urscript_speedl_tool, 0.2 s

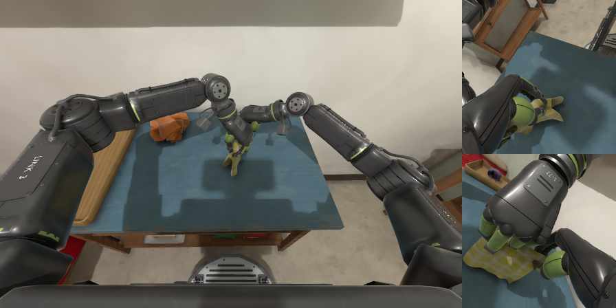R 41 449 455, -29 95 11, -89 -31 33, 0, tips 16 41 123, 24 56 125, 6 55 125, -10 43 56, -22 42 51. L 8 450 367, -21 97 8, -91 -22 34, 0, tips 16 -40 123, 24 -53 125, 7 -53 125, -10 -43 56, -22 -42 51. Base. Head 0 51. Camera 1330, 0 78 62, 100 0 0

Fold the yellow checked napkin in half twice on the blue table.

speedl(in_tool([-0.001, -0.038, 0.008, -0.20, -0.01, 0.00]), a=5) # right
rq_move(255) # right
set_thumb([0.000, 0.000, 0.000]) # right
set_index([0.000, 0.000, 0.000]) # right
set_middle([0.000, 0.000, 0.000]) # right
set_ring([0.000, 0.000, 0.000]) # right
set_little([0.000, 0.000, 0.000]) # right
speedl(in_tool([-0.001, -0.038, 0.012, -0.26, 0.00, 0.00]), a=5) # left
rq_move(255) # left
set_thumb([0.000, 0.000, 0.000]) # left
set_index([0.000, 0.000, 0.000]) # left
set_middle([0.000, 0.000, 0.000]) # left
set_ring([0.000, 0.000, 0.000]) # left
set_little([0.000, 0.000, 0.000]) # left
set_base([0.000, 0.000, 0.00])
set_head([0.00, 0.00])
